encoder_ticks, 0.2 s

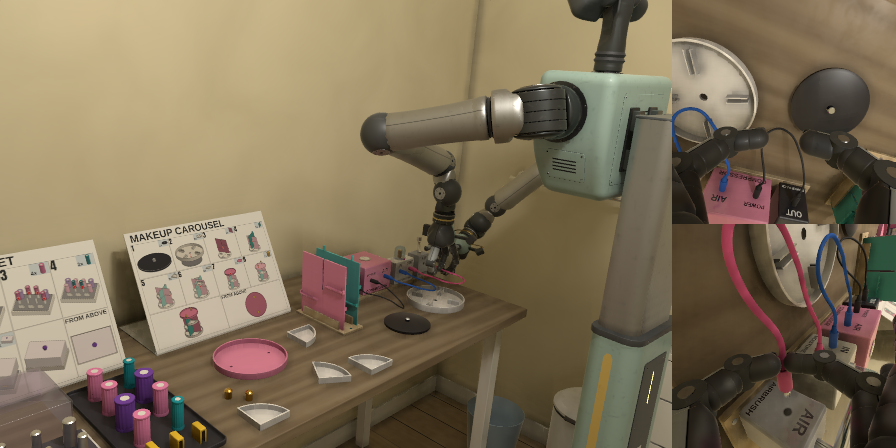R joints 61 33 -114 58 -9 43 42, 555 -106 836, 1 82 -57, -3 57 82, 1, tips 0 -12 129, 23 89 140, 0 7 131, -23 89 139. L joints 77 31 -108 116 -72 -22 103, 384 125 922, 3 1 -100, -33 94 0, 22, tips 0 21 129, 23 -103 129, 0 -19 130, -23 -102 129. Torso joints 885. Base. Camera -629 1398 1492, 72 -64 -27, -65 -76 6
2738,2418,754,2709,1947,2539,2527,1,0,-12,129,23,89,140,0,7,131,-23,89,139,2927,2403,814,3372,1224,1793,3222,22,0,21,129,23,-103,129,0,-19,130,-23,-102,129,885,0,0,2048

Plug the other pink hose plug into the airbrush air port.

2734,2400,756,2675,1946,2554,2528,0,0,-8,126,23,92,138,0,1,127,-23,92,137,2927,2403,814,3372,1224,1793,3222,23,0,22,130,23,-103,129,0,-19,130,-23,-102,129,885,0,0,2048
